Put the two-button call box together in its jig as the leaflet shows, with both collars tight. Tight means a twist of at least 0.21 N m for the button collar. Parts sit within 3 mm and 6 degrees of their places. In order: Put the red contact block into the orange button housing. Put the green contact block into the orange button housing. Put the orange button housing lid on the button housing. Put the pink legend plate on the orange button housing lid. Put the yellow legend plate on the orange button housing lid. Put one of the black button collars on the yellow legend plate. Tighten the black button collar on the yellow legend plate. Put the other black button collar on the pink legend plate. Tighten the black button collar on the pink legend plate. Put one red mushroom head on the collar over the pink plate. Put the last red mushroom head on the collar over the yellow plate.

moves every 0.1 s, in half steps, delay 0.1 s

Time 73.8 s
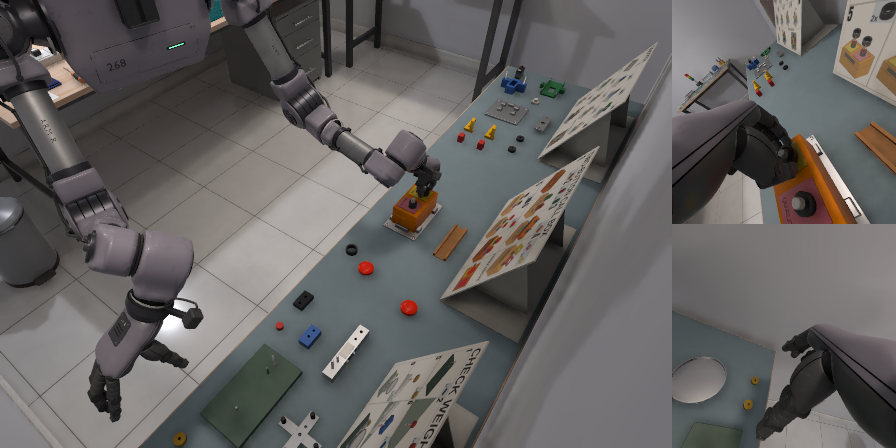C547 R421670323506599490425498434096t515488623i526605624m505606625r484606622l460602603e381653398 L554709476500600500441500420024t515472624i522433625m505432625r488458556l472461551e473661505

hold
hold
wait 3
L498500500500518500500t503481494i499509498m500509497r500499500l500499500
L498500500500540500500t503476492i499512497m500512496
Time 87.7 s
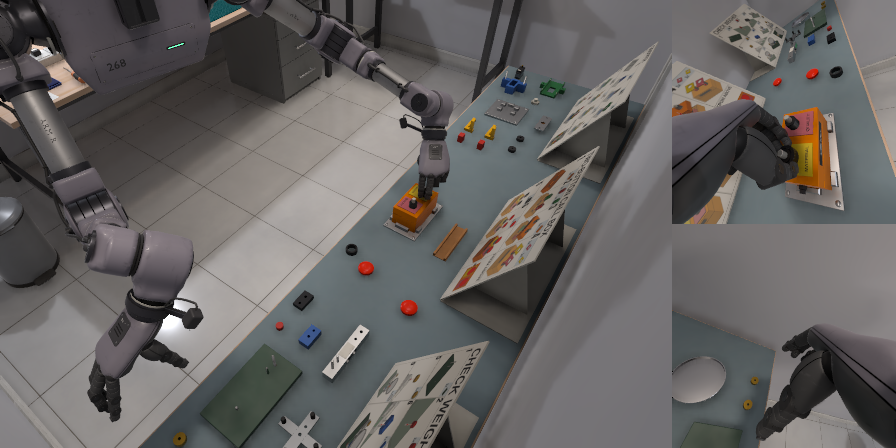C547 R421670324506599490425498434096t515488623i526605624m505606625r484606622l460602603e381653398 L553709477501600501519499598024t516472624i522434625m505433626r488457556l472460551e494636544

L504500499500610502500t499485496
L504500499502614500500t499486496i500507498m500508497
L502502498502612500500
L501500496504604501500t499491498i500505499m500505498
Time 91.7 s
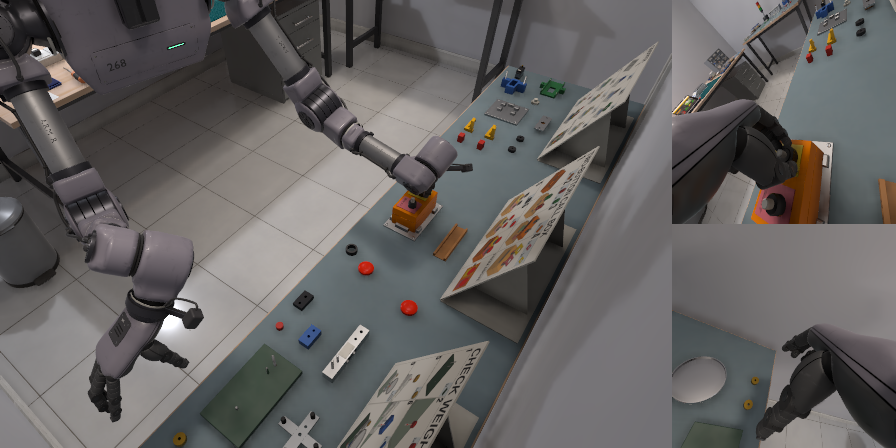C547 R422670323506599490425498434096t515488623i526605624m505606625r484606622l460602603e381653398 L554708476501600500503500400023t515471624i522435625m505432625r489460561l473462556e484654491

L498502500500578500500t502480493i499512496m500511496l500500498
L498502500500600500500t501483495i499511497m500509497r500499497l500499498
L498500500500612498500t501486496i499509498m500508497l500499498
L498500500500612498500r500499498l500499498
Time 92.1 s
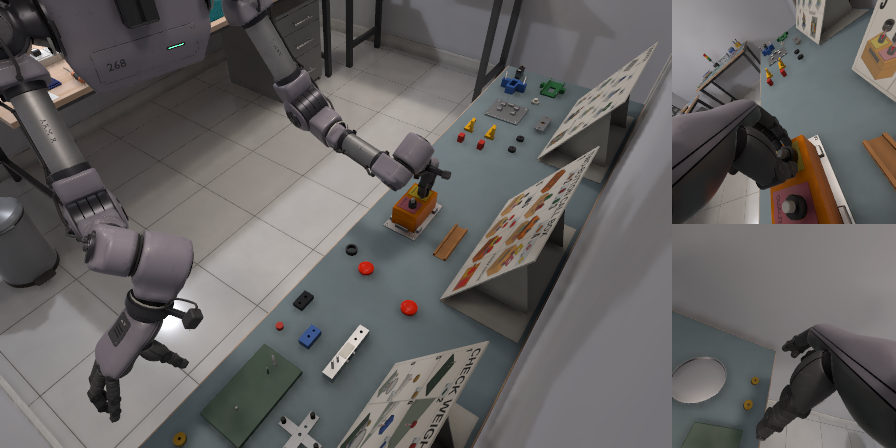C547 R421670323506599490425498434096t515488623i526605624m505606625r484606622l460602603e381653398 L554709476500600500448500415024t516472624i522434625m505432625r488459558l473462553e476659501

L498500502500612498500t501487497i499508498m500507498r500499498
L498498502500612498500l500499499
L500498502500614498500t501485496r500499499
L500500502500612500500t500485496l500499499
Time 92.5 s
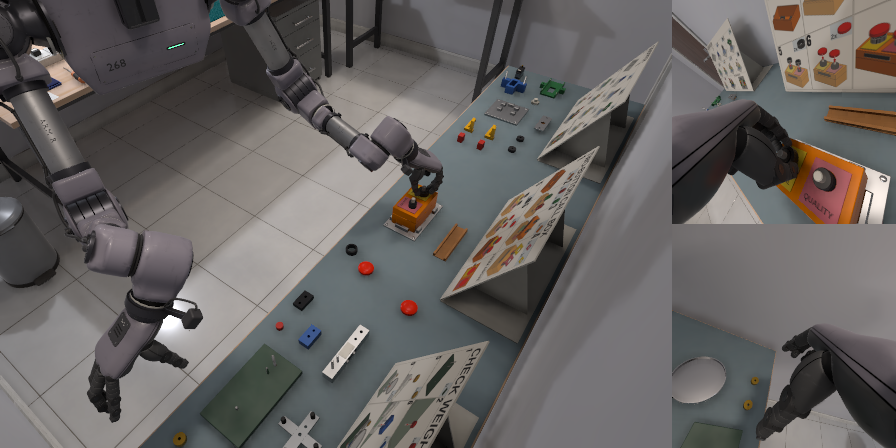C547 R421670323506599491425498434096t515488623i526605624m505606625r484606622l460602603e381653398 L553709476500600500405500469024t516473624i522435625m505432625r488458556l473461552e468661523

L500498502500612500500
L500498502498608500500
L502498502498606500500
L502498502498604500500t500486496
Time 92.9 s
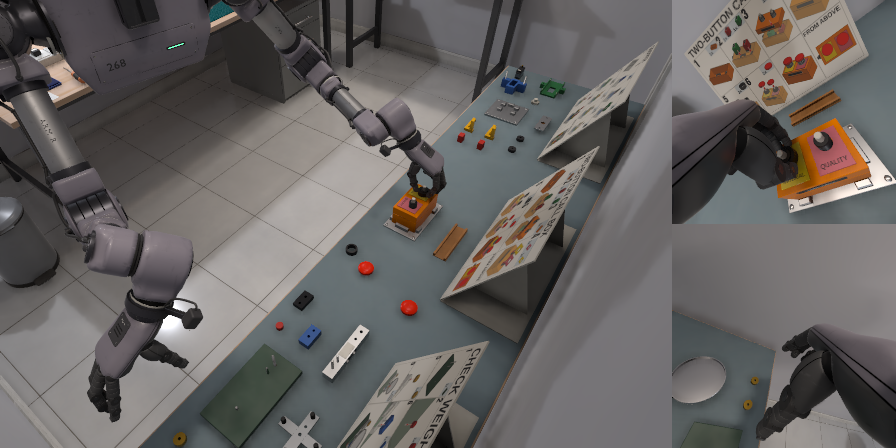C547 R421670323506599491425498434096t515488623i526605624m505606625r484606622l460602603e381653398 L553709476500600501416500554024t515473624i522435625m505432625r488458556l472460551e474650545

L502500502500598500500
L504500503500590500500
L504500503500590500500
L506498503500594500500t501484496
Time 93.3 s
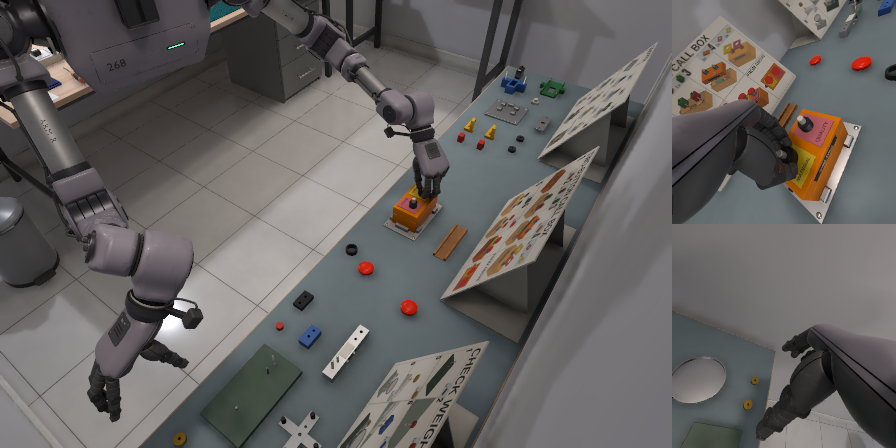C547 R421670323506599490425498434096t515488623i526605624m505606625r484606622l460602603e381653398 L553709476501600501470499595024t515473624i522435625m505433625r488458556l472460551e487638551

L506498501500598502500t501482495i499508498m500507498
L506498499500604502500i499509497m500508497
L504498499500608500500
L504500499500610500500t499483495
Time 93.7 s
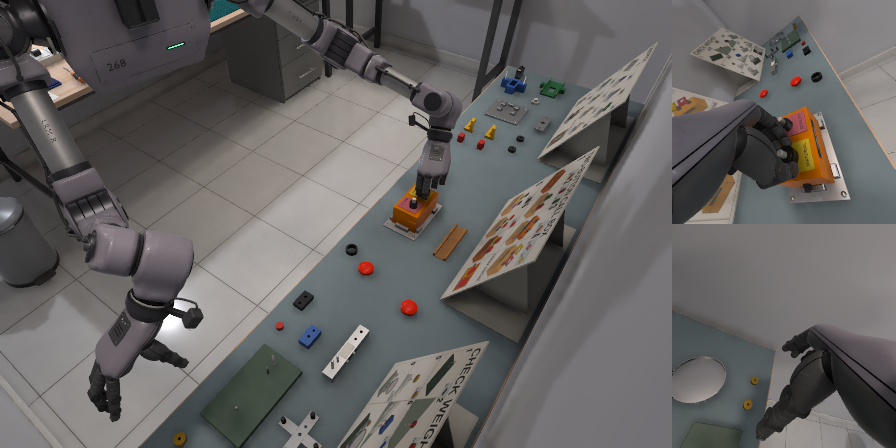C547 R421670324506599490425498434096t515488623i526605624m505606625r484606622l460602603e381653398 L553709477501600500540499592024t516472624i522435625m505433625r488458556l472460551e497638538

L504500499502612502500
L503500496502610500500t500481494i499510497m500509497
L501500494502604500500t500489497i500506499m500506498
L499500494504578503500t501498500i500501500m500501500
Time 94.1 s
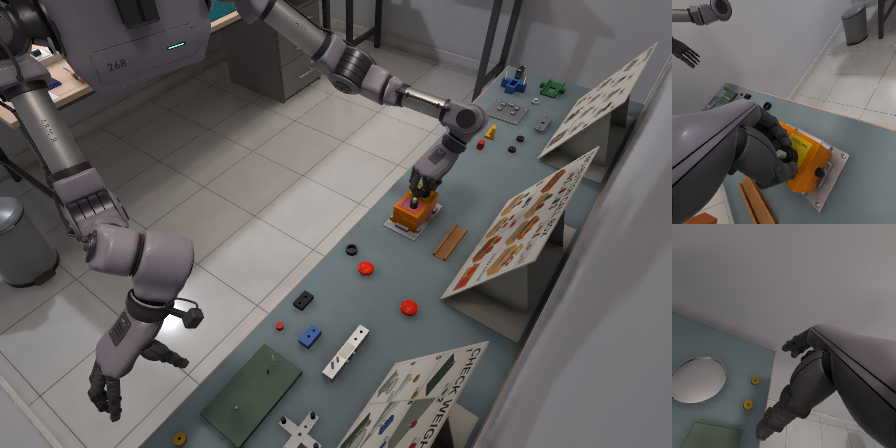C547 R422670323506599490425498434096t515488623i526605624m505606625r484606622l460602603e381653398 L554709477502600499593499537024t515472624i522435625m505432625r488458556l472460551e504639510

L497498493504546503500t501501500i500499500m500499500
L499498496502502500500
L498500498500460498500t499500500i500499500m500499500
L500498502500422498500t499500500m500498500
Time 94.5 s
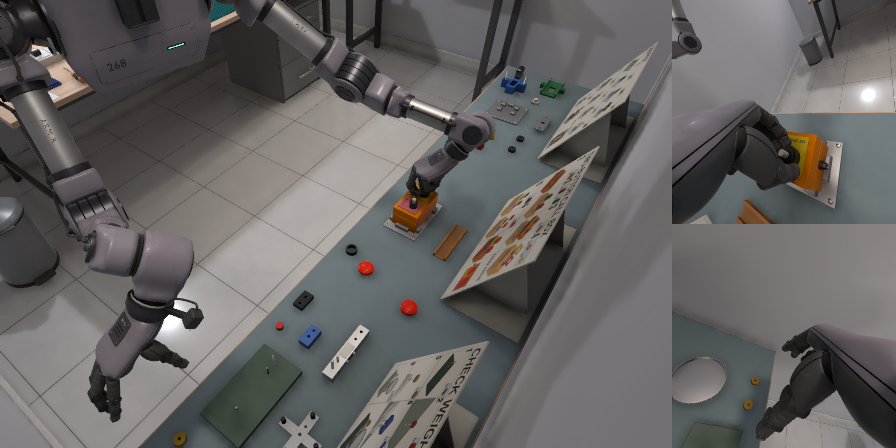C547 R421670323506599490425498434096t515488623i526605624m505606625r484606622l460602603e381653398 L554709477501600500598500517028t517475624i522432625m505432625r488458556l472460551e506637497

L500496502500400500500t499502500i500498500m500497500
L500496502498392502500m500498500
L498496500496390501500
L498498500496390501500
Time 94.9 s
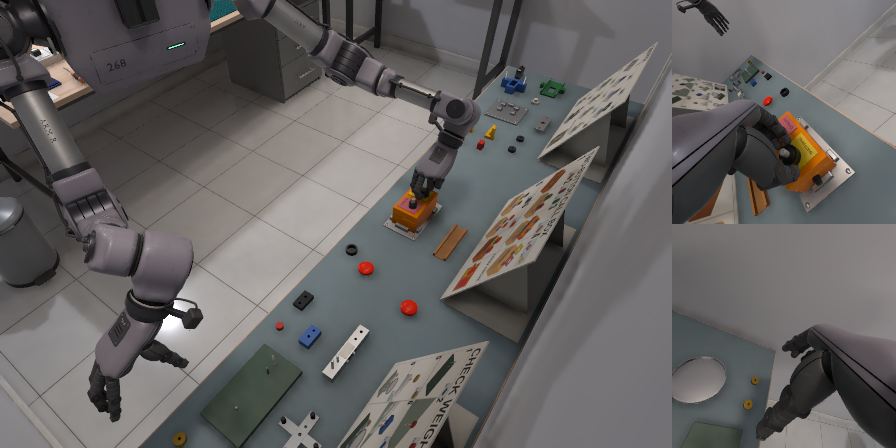C547 R421670323506599491425498434096t515488623i526605624m505606625r484606622l460602603e381653398 L554708477501600501564498577032t516477624i523430625m505429625r488458556l472460551e501640521

L498500500496390499500i500499500r500501504l500501503
L498500500496396499500r500501505l501502505
L498500498496400499500i500499500r500501505l500502506
L498500498496404497500t499501500r500501505l500501505
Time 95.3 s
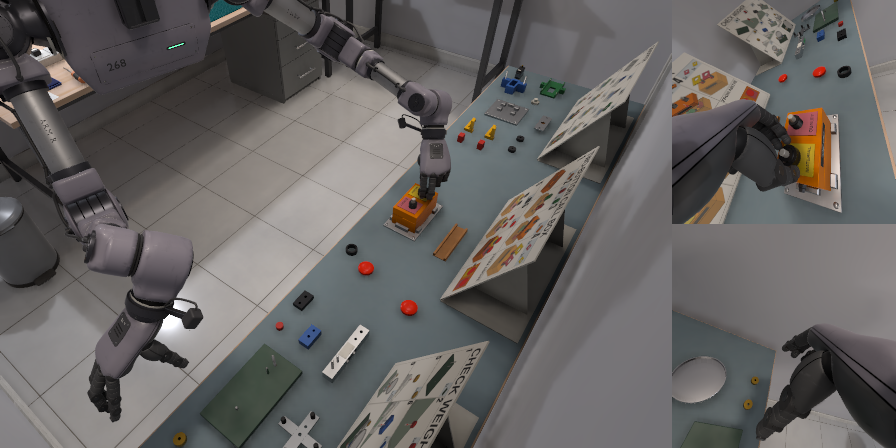C547 R421670323506599491425498434096t515488623i526605624m505606625r484606622l460602603e381653398 L553708477500600502493498600033t516477624i523429625m505429625r488459560l473462554e494636545

L499500496496406497500r500501505l500500504
L499502496496404497500r500501504
L501504496498400498500m500499500
L501502496498408498500t500496500i500504500m500503500r500500501
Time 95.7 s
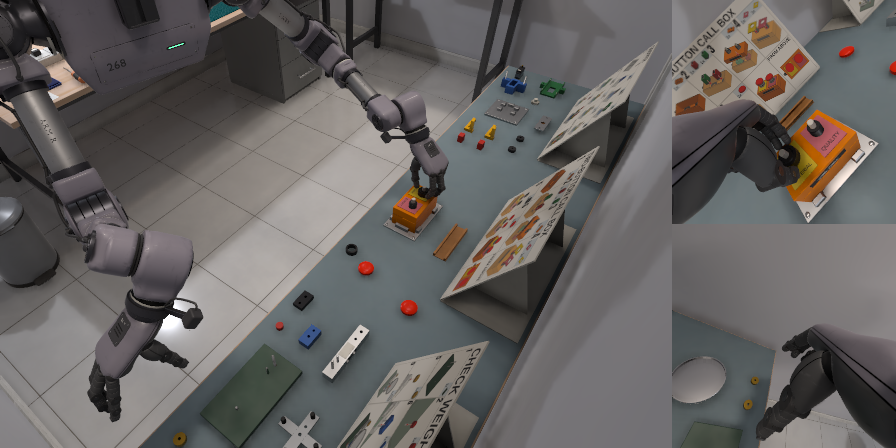C547 R422670324506599490425498434096t515488623i526605624m505606625r484606622l460602603e381653398 L553709476499600500431500572034t515478624i523429625m505429625r489460565l473462559e482641551

L503500496501432496500t500495500i499505500m500504500
L504500501501458496500t500495500i499506500
L502502500t500498500i499506500m500499500
L502502502502496500500t501500500i500503500
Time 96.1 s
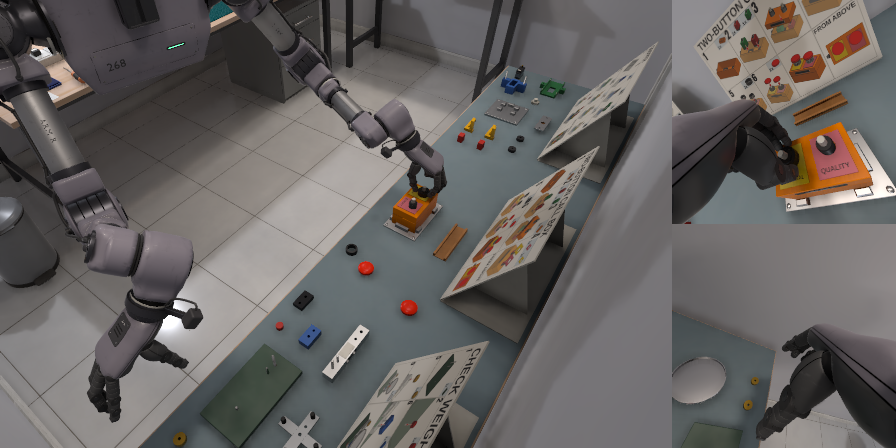C547 R421670323506599490425498434096t515488623i526605624m505606625r484606622l460602603e381653398 L553709476501600499407501538028t515475625i522433626m505432625r489460566l473462559e473651543

Lt502485496i499507498m500506498r500500499l500500499
L500502502t503474492i499512496m500512496r500500497l500500497
Lt502481495i499508497m500508498
Lt502479494i499510497m500508498r500500497
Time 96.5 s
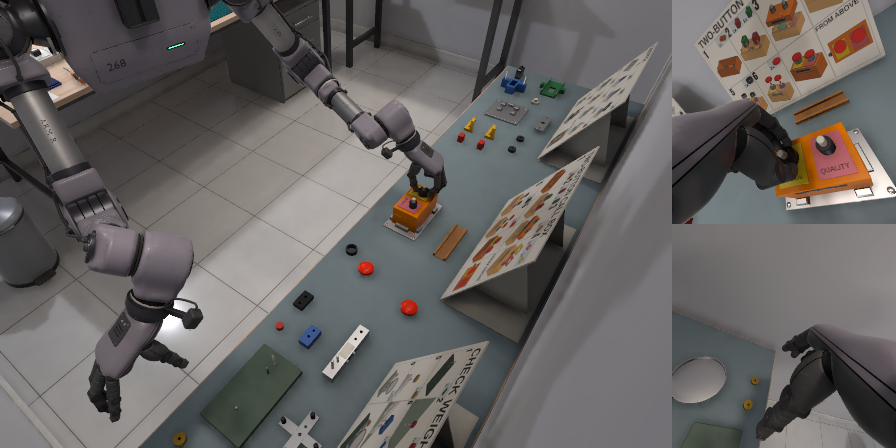C547 R421670323506599490425498434096t515488623i526605624m505606625r484606622l460602603e381653398 L553709476500600500407500536024t515473624i522435626m505433624r489460564l473462557e472652543

L500502500500504500500t503474491i499513495m500511496r500500497l500500498
L500502500500512500500l500500498
L500500500500528500500t504471489i499515495m500513495r500500497l500500498
L500500500500546500500t504468488i499517495m500514495r500499497l500499498
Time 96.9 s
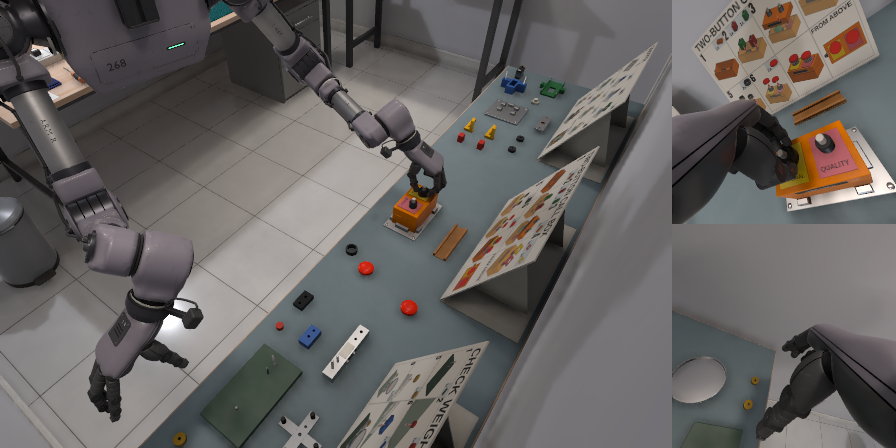C547 R421670323506599490425498434096t515488623i526605624m505606625r484606622l460602603e381653398 L553709476500600500409500542024t515473624i522435625m505433624r489460561l473462555e473651544

L500500500500558500500t504467486i499518494m500515494l500499498
L502500500500560500500t504464485i498519493m500516493r500499498l500499498
L502500500500562500500r500499498l500499498
L502500500500564500500m500516494
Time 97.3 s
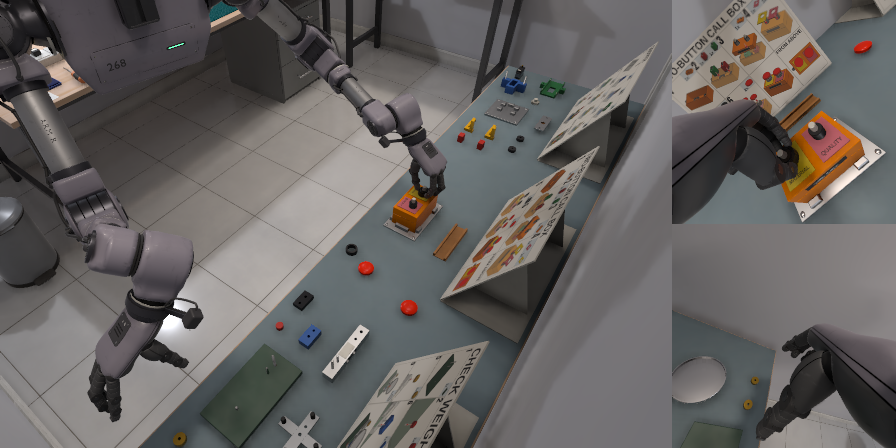C547 R421670324506599490425498434096t515488623i526605624m505606625r484606622l460602603e381653398 L553709476501600500429500570023t515472624i522435625m505434624r488459558l473461553e479644550

L502500500500562500500r500499499l500499499
L502500500500562500500
L502502500500562500500
L502502500500562502500
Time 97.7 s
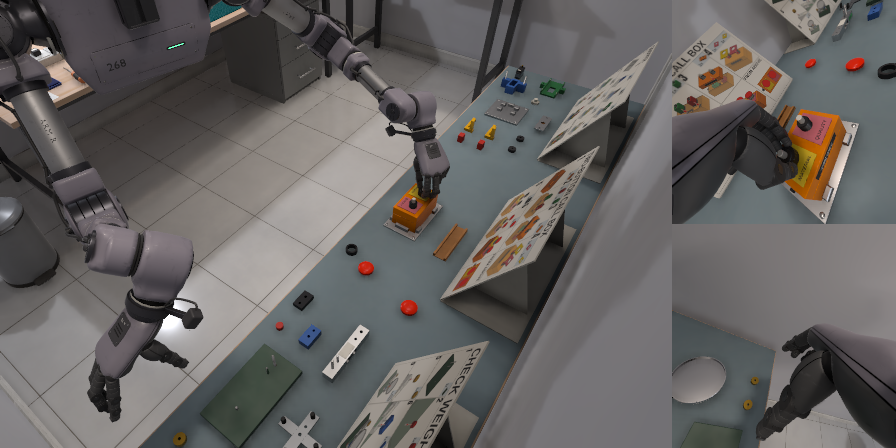C547 R421670323506599490425498434096t515488623i526605624m505606625r484606622l460602603e381653398 L553709476501600500472500596023t515473624i522436625m505434624r488457556l472460551e488637551

L502502500500562502500
L502502498500558500500
L502502498500554500500
L502502498500548500500
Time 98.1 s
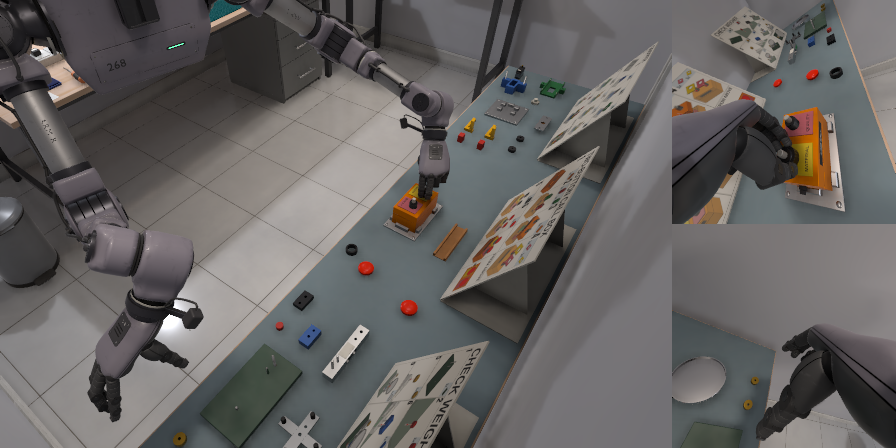C547 R421670324506599490425498434096t515488623i526605624m505606625r484606622l460602603e381653398 L553709477501600500514500599023t515473624i522436625m505434624r488457556l472460551e494636544

L502502498502544500500
L502504498502540500500
L502504498502538500500
L500502498500534502500
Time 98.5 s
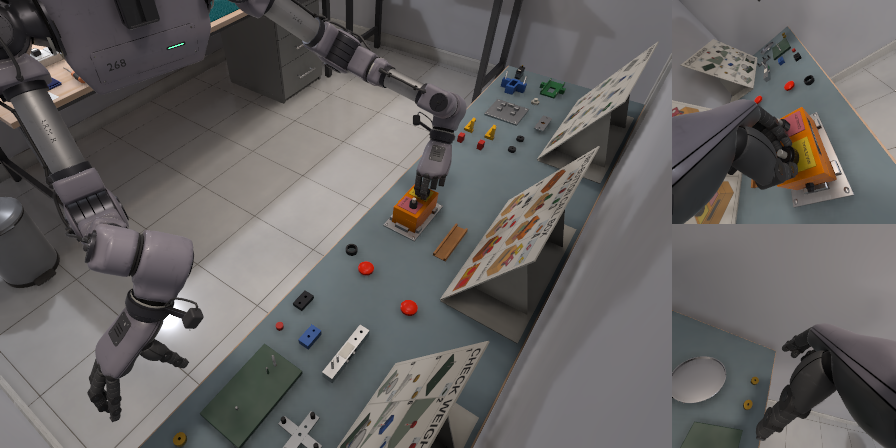C547 R421670324506599490425498434096t515488623i526605624m505606625r484606622l460602603e381653398 L553709477501600500544500590023t515473624i522435625m505434625r488457556l472460551e498638534

L501502496500532500500
L501504496502530500500
L501504496502528500500
L501504496502526500500
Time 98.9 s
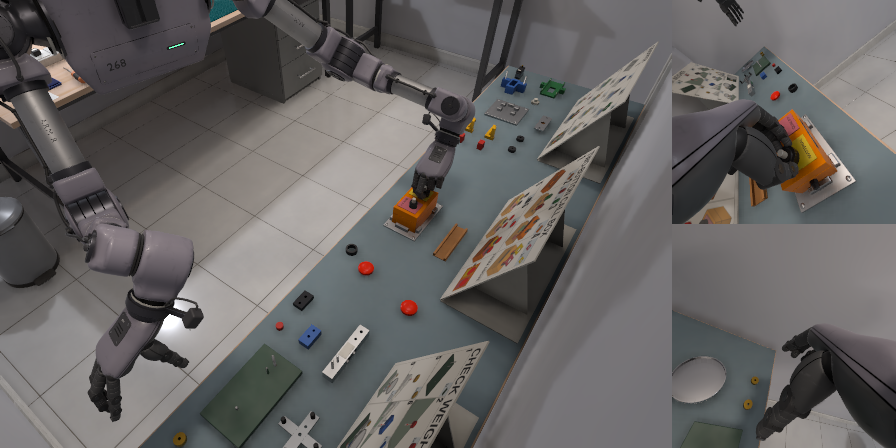C547 R421670324506599490425498434096t515488623i526605624m505606625r484606622l460602603e381653398 L553709477501600500563500578023t516473624i522435625m505435625r488457556l472460551e500640526

L501502496502524500500
L501502496500524500500
L501502496500526500500
L501502496502526500500
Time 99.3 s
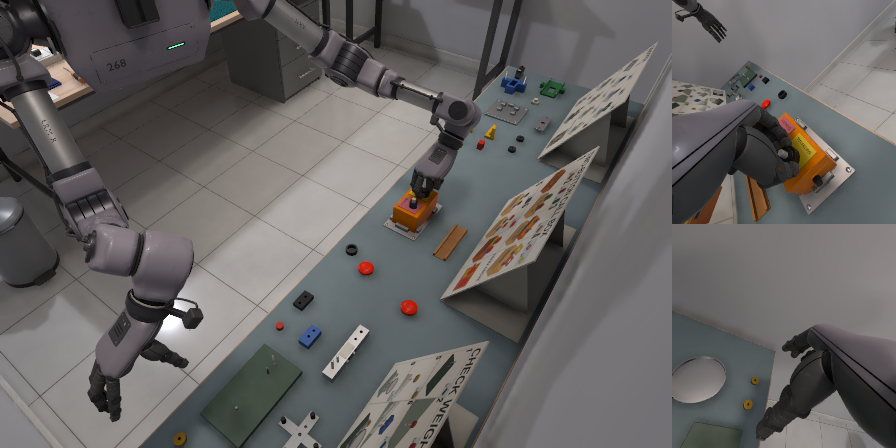C547 R421670324506599490425498434096t515488623i526605624m505606625r484606622l460602603e381653398 L553709477501600499575500566023t517473624i522435625m505435624r488457556l472460551e502640519

L501502496502522500500t500464485
L501502496500516500500
L498504498500512500500
L501502496502510500500
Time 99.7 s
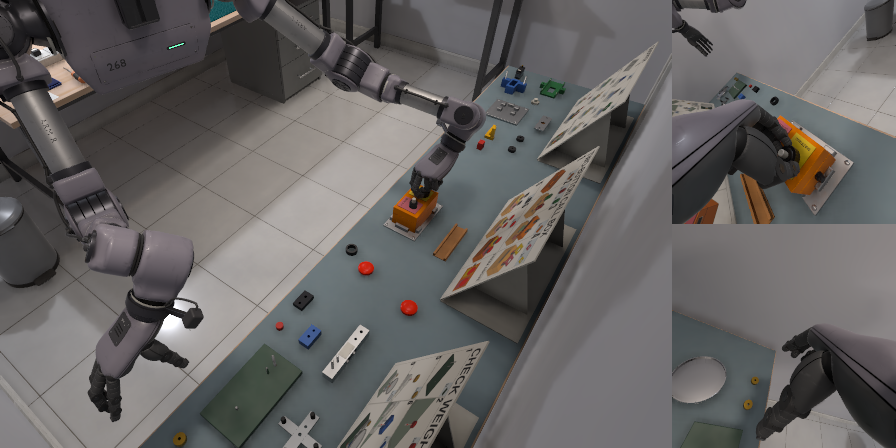C547 R421670324506599490425498434096t515488623i526605624m505606625r484606622l460602603e381653398 L554709477500600499584500555023t518472624i522435625m505435624r488457556l472460551e503640513

L501502496502508500500t498465485
L501502496500508500500
L499502496500510498500
L499502496500510498500
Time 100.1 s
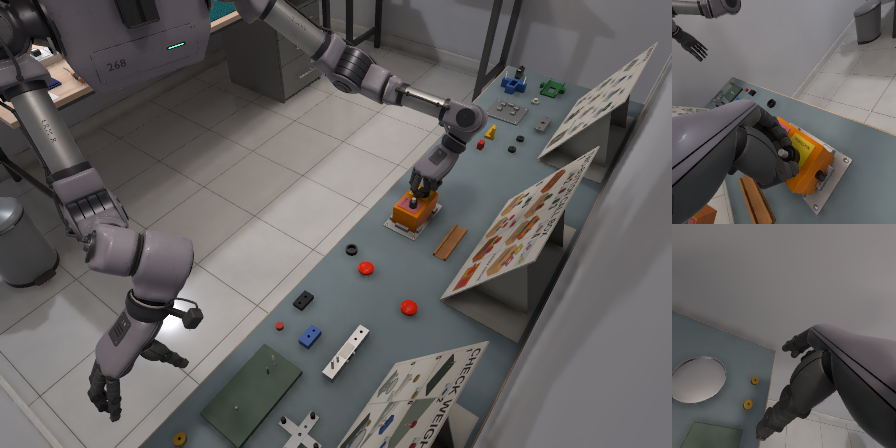C547 R421670324506599490425498434096t515488623i526605624m505606625r484606622l460602603e381653398 L554709477500600499586500550023t517472624i522435625m505435624r488457556l472460551e504639510

L501502496500510500500
L501502496500510500500
L501502496502510500500
L501502496502510500500
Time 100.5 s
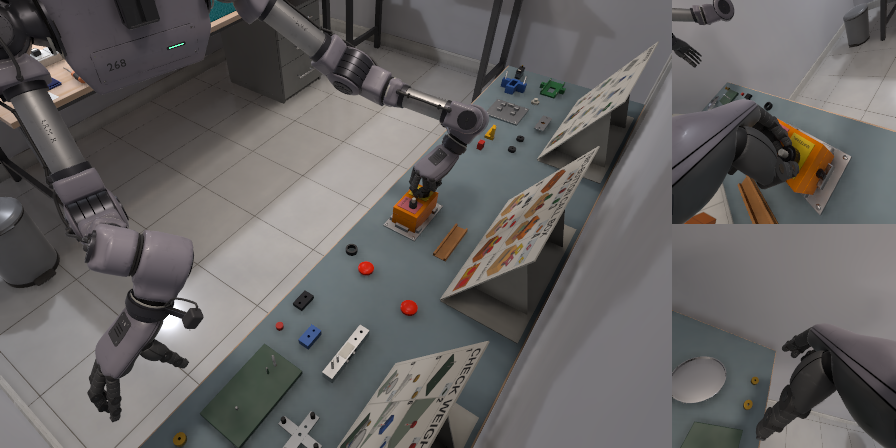C547 R421670324506599490425498434096t515488623i526605624m505606625r484606622l460602603e381653398 L554709477500600499589500546023t517472624i522435625m505435624r488457556l472460551e504639508

L501502496500510500500
L499502496500510498500t497465485
L499502496500510498500
L499502496500510500500
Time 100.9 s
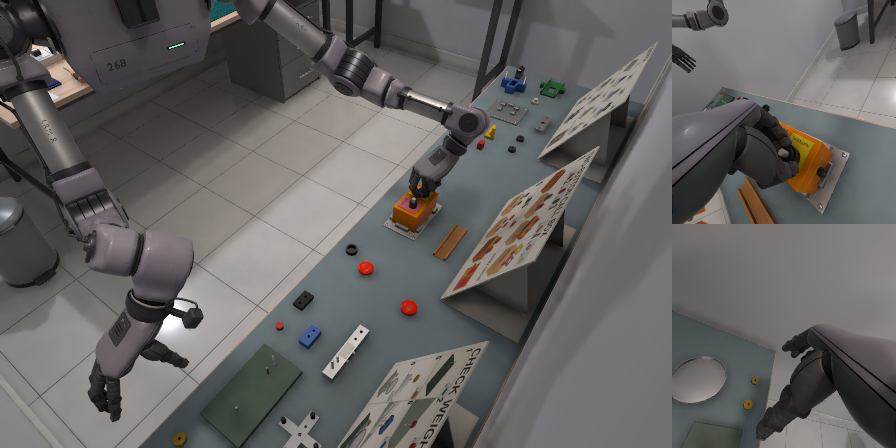C547 R421670324506599490425498434096t515488623i526605624m505606625r484606622l460602603e381653398 L554709477501600500592500540023t516472624i522434625m505435624r488457556l472460551e505639506

L501502496500510500500
L501502496502510500500
L499502496502510498500
L500500498500500500500
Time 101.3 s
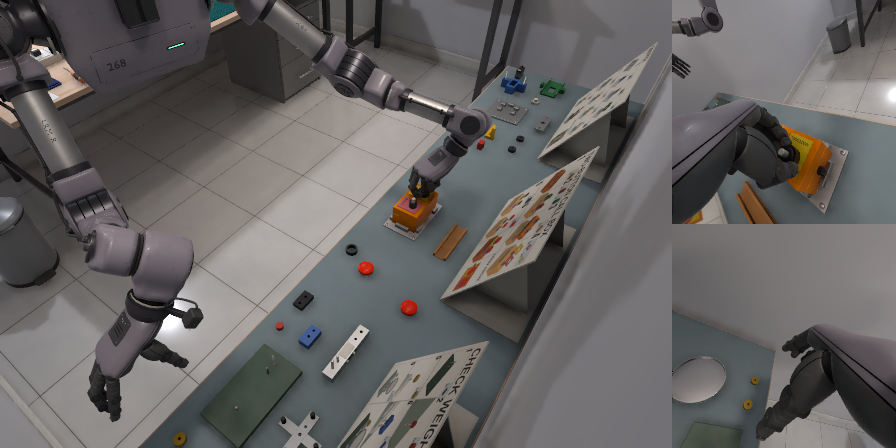C547 R421670324506599490425498434096t515488623i526605624m505606625r484606622l460602603e381653398 L554709477500600500594500534023t515472624i522434625m505435624r488457556l472460551e505638503

hold
hold
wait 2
L500500498500500500500
hold
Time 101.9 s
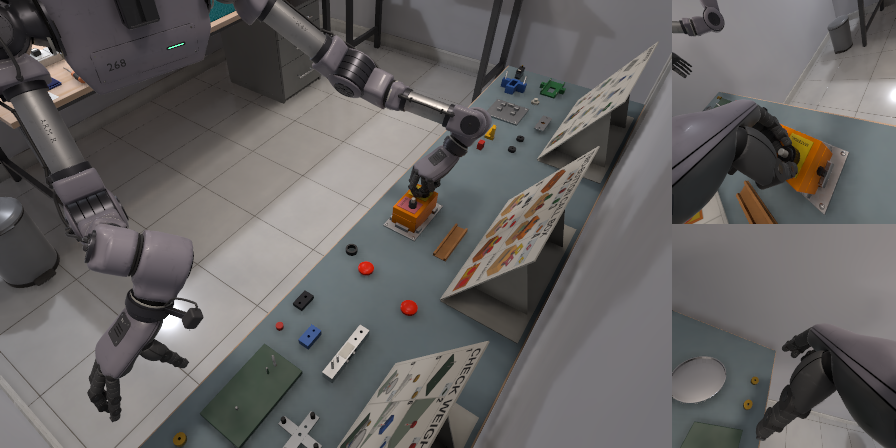C547 R421670324506599490425498434096t515488623i526605624m505606625r484606622l460602603e381653398 L554709477500600499593500536023t515472624i522434625m505435625r488457556l472460551e505638504

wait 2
Lt499467487i499519494
Lt499483495i499509497m500507497
Lt500501500i500501500m500501500
Li500499500m500499500
hold
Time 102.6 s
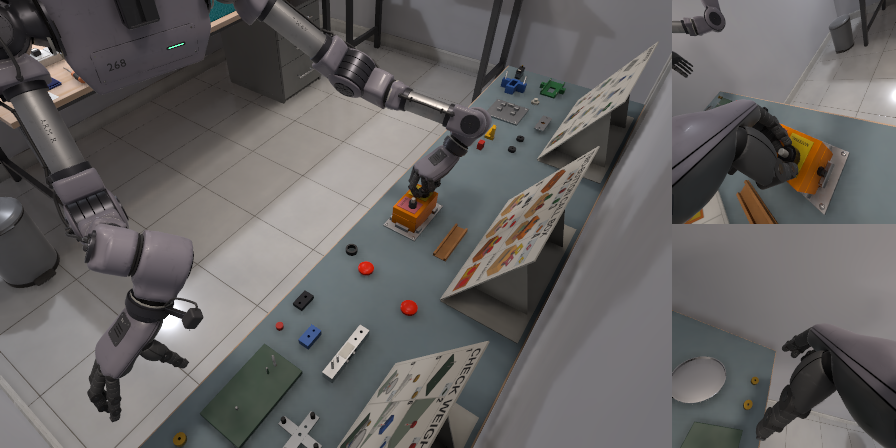C547 R421670323506599490425498434096t515488623i526605624m505606625r484606622l460602603e381653398 L554709477500600499593501537026t515474624i522433626m505434625r488457556l472460551e505638504

Lt499500500i500499500m500499500
Lt499501500m500498500
Lt499505500i500495500m500494500r500500501l500500501
L500498500500502500500t500506499i501494499m500493500r500501505l500501504
L500486500t500504500i500495500m500496501r500501505l501502505
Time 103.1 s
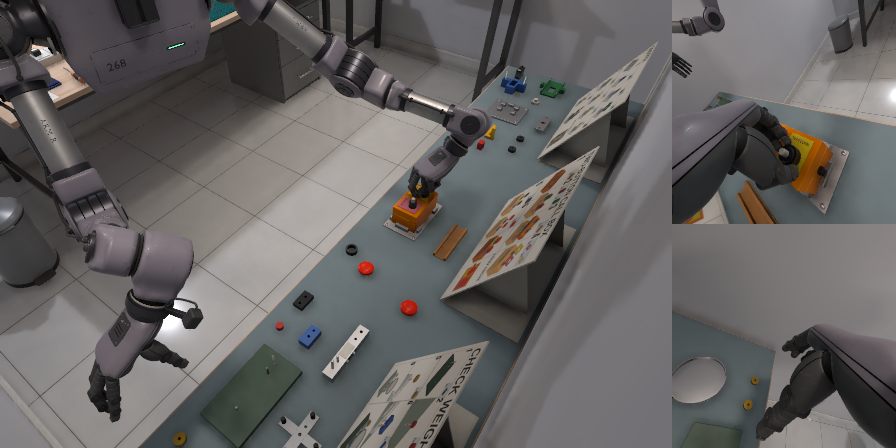C547 R421670323506599490425498434096t515488623i526605624m505606625r484606622l460602603e381653398 L554709477500600499593500536029t515475625i522431626m505432625r488457556l472460551e505638504

L500472500t501501500i500499500r500501505l501502506
L496458499500498498500i500501500m500501500r500501505
L489452494498496498500t500501500i500499500m500498500r500501504l500500503
L462466482493484495500t500502500i500498500r500501503
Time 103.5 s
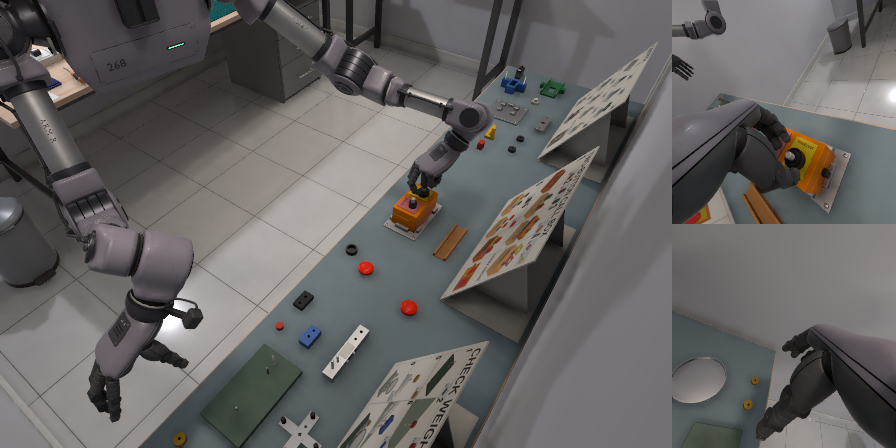C547 R422670323506599490425498434096t515488623i526605624m505606625r484606622l460602603e381653398 L553704476501600499593500536038t515480624i523427625m505427626r489459563l473462558e504639508

L435484465487470490500l500500501
L406506455479456489500
L393520447472446487500
L387530444465440489500
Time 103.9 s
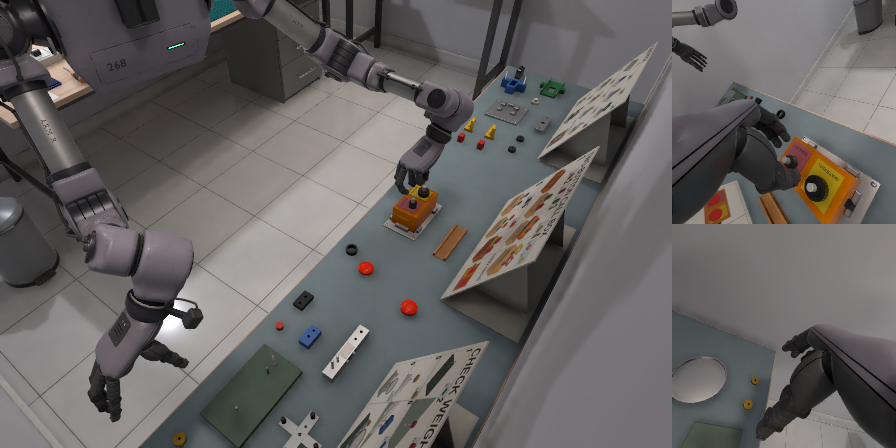C547 R421670323506599491425498434096t515488623i526605624m505606625r484606622l460602603e381653398 L542700470509599493584496553042t515482624i523425625m505425626r489460566l473462559e497641531

L386536442461438490500
L386542442457440491500
L388544442453440493500
L399546448454442495500
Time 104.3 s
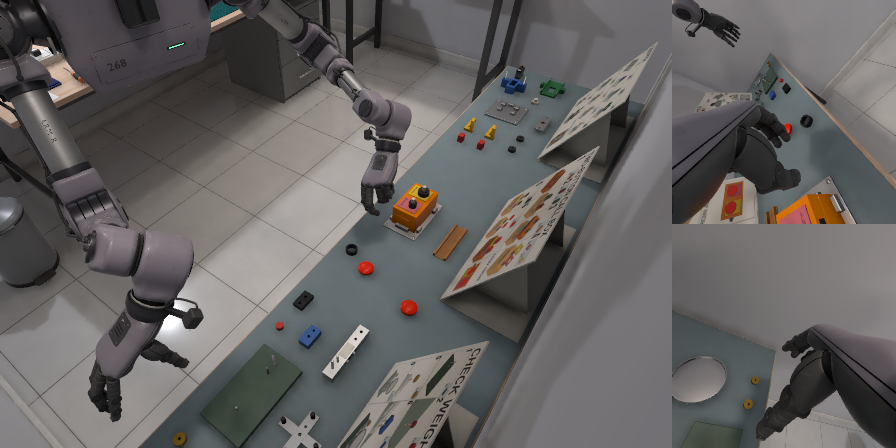C547 R422670324506599491425499434096t515488623i526605624m505606625r484606622l460602603e381653398 L519706457523594476555508583042t515482624i523425625m505425626r489460566l473462559e477644551

L414546456458448495500
L436538468468462497500
L461528480480478497500
L483514489
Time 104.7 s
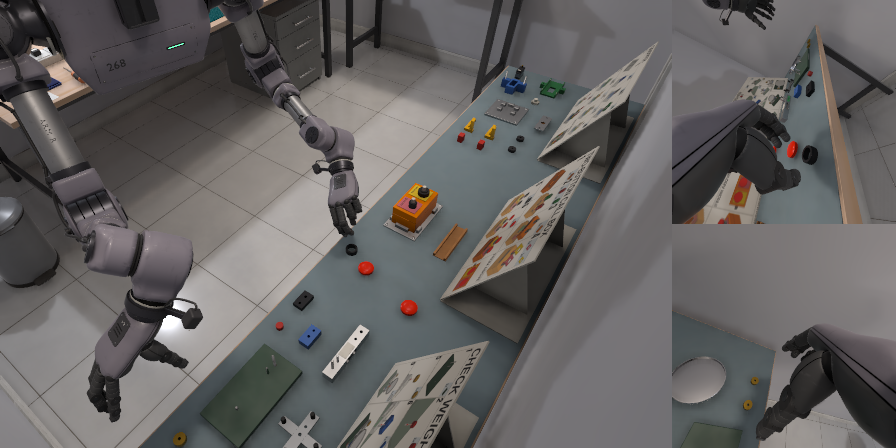C547 R421670323506599490425498434096t515488623i526605624m505606625r484606622l460602603e381653398 L501715447537584461523533592042t515482624i523425625m505425626r489460566l473462559e442656547

L494506497498498500500
hold
hold
L505498493505500505500
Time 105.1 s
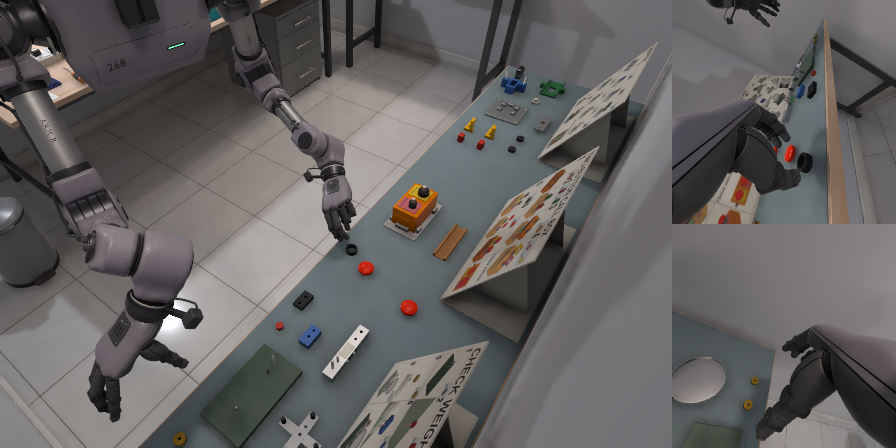C547 R421670323506599490425498434096t515488623i526605624m505606625r484606622l460602603e381653398 L499717446539583459520536591042t515482624i523425625m505425626r489460566l473462559e437657545

L513496484512500514500
L518500474528500529500
L522508473544500541500
L522516475549498546500
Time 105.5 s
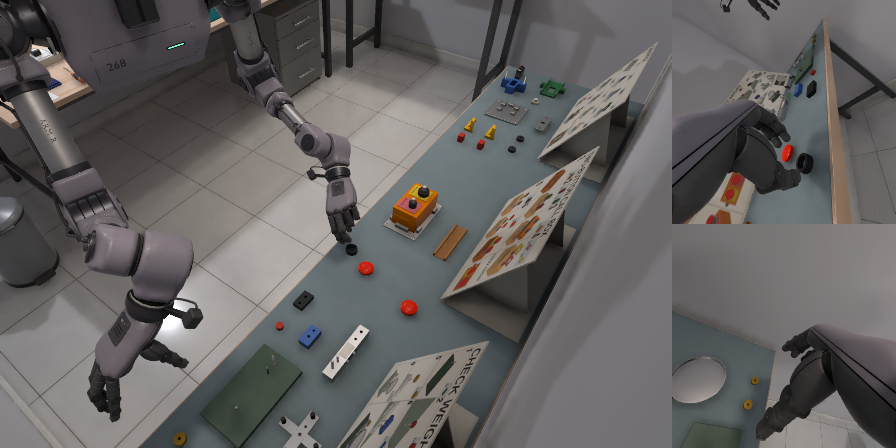C547 R421670324506599490425498434096t515488623i526605624m505606625r484606622l460602603e381653398 L501717444530590468517528594042t515482624i523425625m505425626r489460566l473462559e440660540

L519520481546498542500
L510524487532500529500
L503528492516500515500t500498500i500502500m500502500
L500530498507500505500t500494500i500505500m500506500
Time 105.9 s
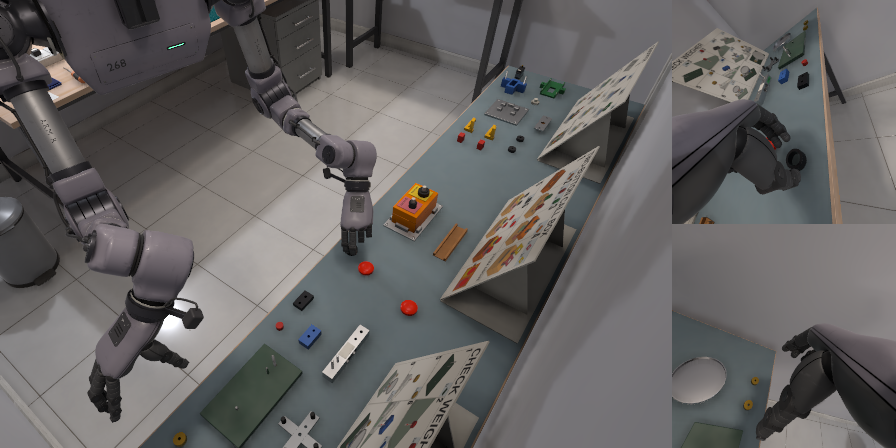C547 R422670323506599490425498434096t515488623i526605624m505606625r484606622l460602603e381653398 L503721441504600495512504599042t515482624i523425625m505425626r489460566l473462559e451665522

L500526500
L500514500500500500500t500495500i500505500m500506500
L500506500t500496500i500505500m500506500
Lt500496500i500505500m500506500
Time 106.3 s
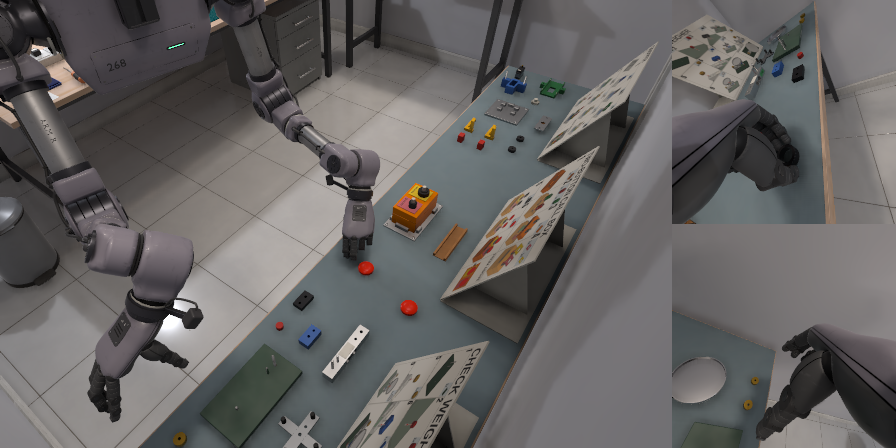C547 R421670323506599490425498434096t515488623i526605624m505606625r484606622l460602603e381653398 L503726440500600500512500599031t515476624i523430625m505431626r489460566l473462559e451665519

Lt500499500i500505500m500506500
Lt500497499i500502499m500502499
Lt501489498i500504499m500504498r500500498l500500498
Lt502482495i500506498m500507496r500500497
Lt502482495i499507498m500508497l500500497
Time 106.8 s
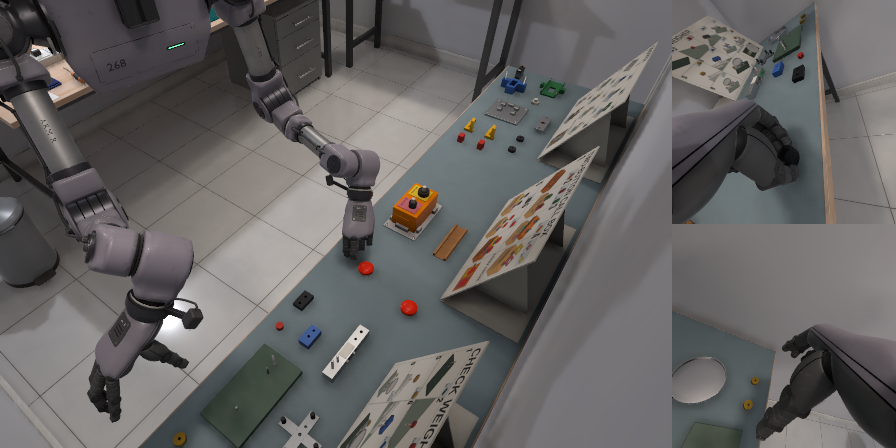C547 R421670323506599490425498434096t515488623i526605624m505606625r484606622l460602603e381653398 L503726440500600500511500599027t515475624i522433625m505434626r489460565l473462559e451665519

L498498500t502482495i499509498m500509497r500500497
L500488500r500500497l500500498
L502472500500498500500l500500498
L513454506500488500500r500500497l500500498
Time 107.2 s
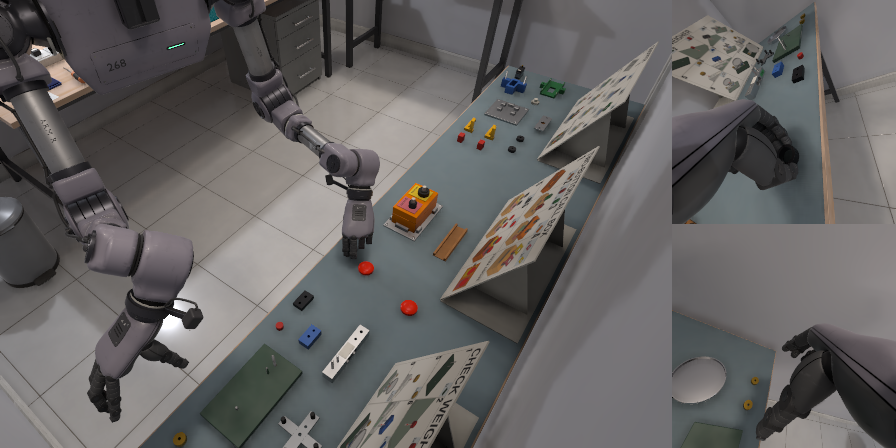C547 R421670323506599490425498434096t515488623i526605624m505606625r484606622l460602603e381653398 L503726440500600500511500599025t515473624i522433625m505434625r489460561l473462556e451665519

L526442514500474500500
L539442524500454500500r500499497l500499498
L548448530500436500500
L554456533500426500500
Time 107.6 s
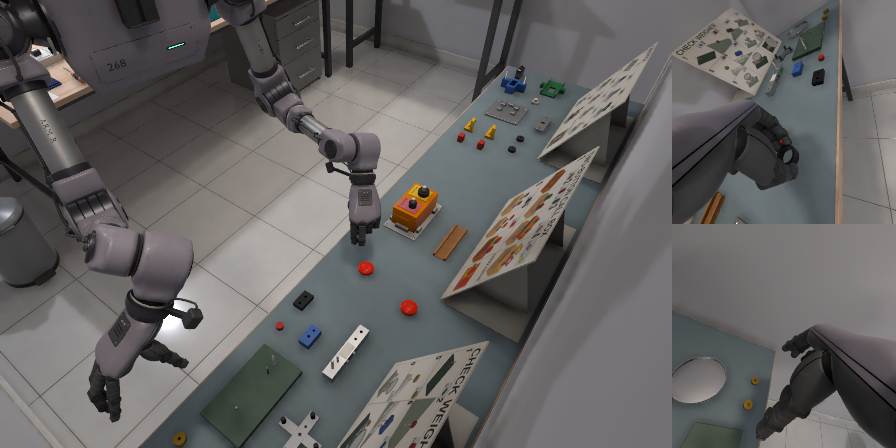C547 R421670323506599490425498434096t515488623i526605624m505606625r484606622l460602603e381653398 L507716442500600500498500600025t515473624i522433626m505434625r489460558l473462554e453664525

L559460536500422500500r500499499l500499498
L563466536500418500500
L565470538500418498500
L567474539500418498500
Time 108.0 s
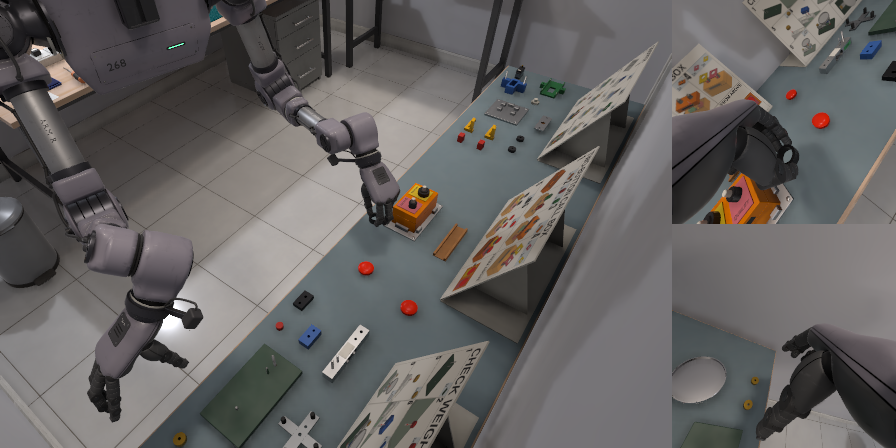C547 R421670323506599490425498434096t515488623i526605624m505606625r484606622l460602603e381653398 L520706450499600500442500581025t515473624i522433626m505434625r488458556l472461551e453662530

L567478539502422498500
L569482539502424498500
L565488538502432498500
L561496536502448498500
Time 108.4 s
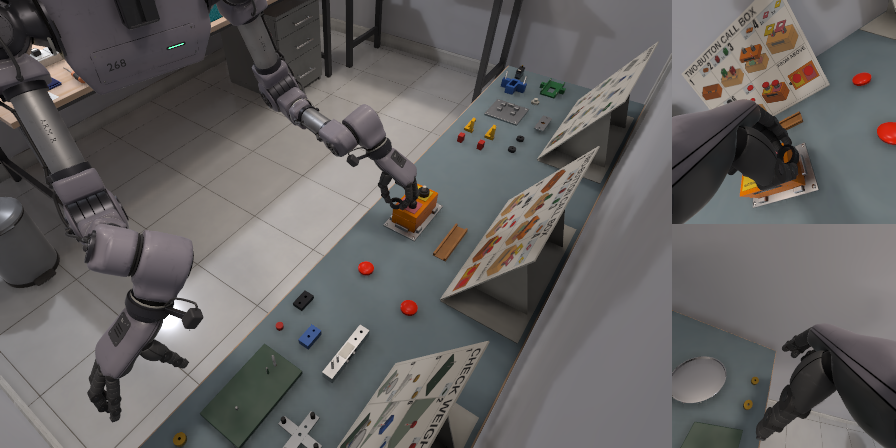C547 R421670323506599490425498434096t515488623i526605624m505606625r484606622l460602603e381653398 L534701458499600499407500537025t515473624i522433626m505434625r488458556l472461551e456663528

L552506530502470498500
L531518519502486500500
L511526508
L500520500
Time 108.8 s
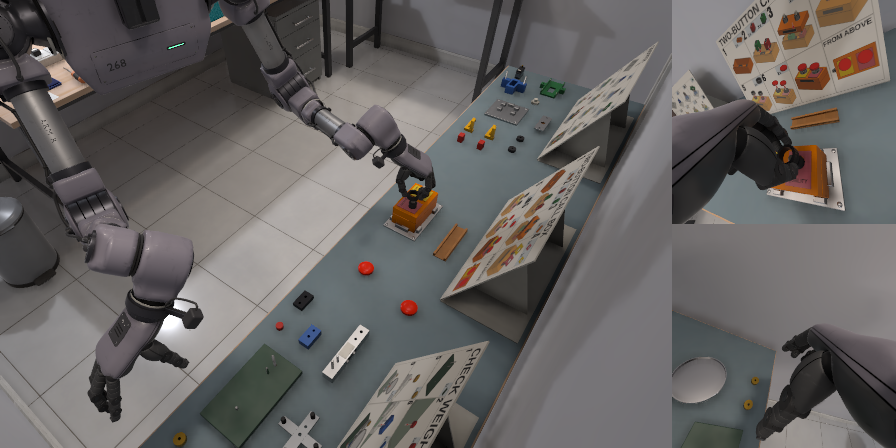C547 R422670323506599490425498434096t515488623i526605624m505606625r484606622l460602603e381653398 L544701464500600500401500512025t515473624i522433626m505434625r488458556l472461551e463661526

hold
L500500500500500498500
hold
hold
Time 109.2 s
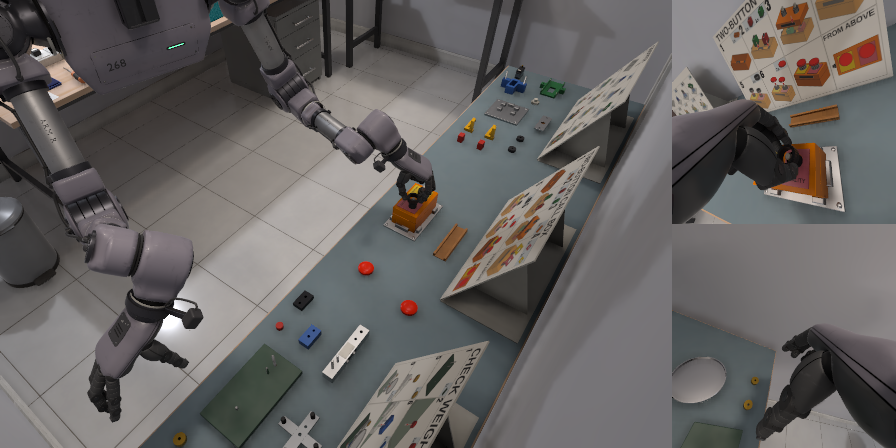C547 R422670323506599490425498434096t515488623i526605624m505606625r484606622l460602603e381653398 L545704465500600500401500511025t515473624i522433626m505434625r488458556l472461551e462662526

hold
L500504500498500500500
L500508500t501483496r500499499l500499500
L500512502498500502500
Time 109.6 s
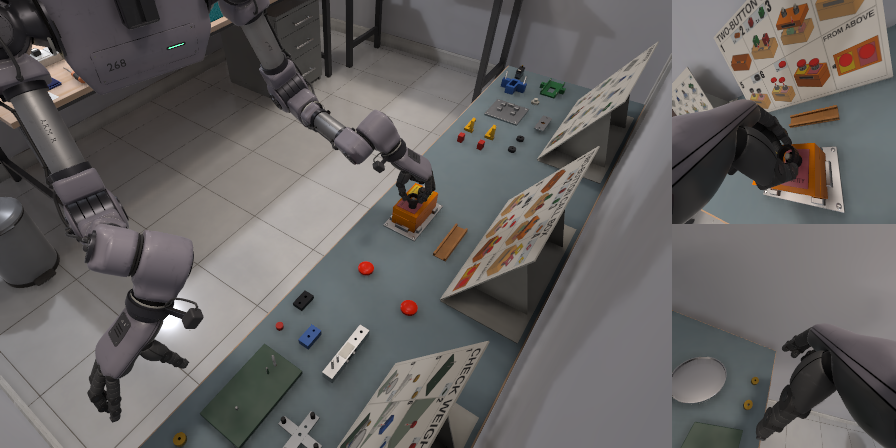C547 R422670323506599490425498434096t515488623i526605624m505606625r484606622l460602603e381653398 L544704465500600499401500511025t515473624i522433626m505434625r488458556l472461551e462662526

L500510500
L502510500
L500510500
L498510500
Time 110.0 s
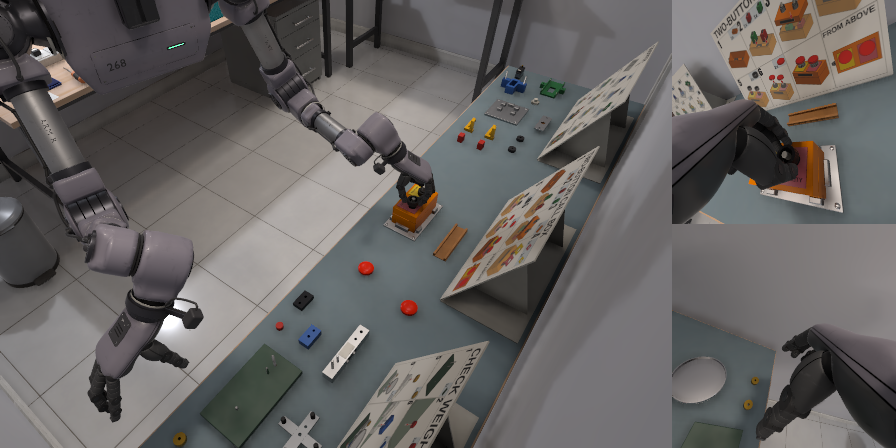C547 R422670323506599490425498434096t515488623i526605624m505606625r484606622l460602603e381653398 L545707465500600499401500511025t515474624i522434625m505434626r488457555l472460551e462662526

L500510500
L500510500
L500508500
L498508500
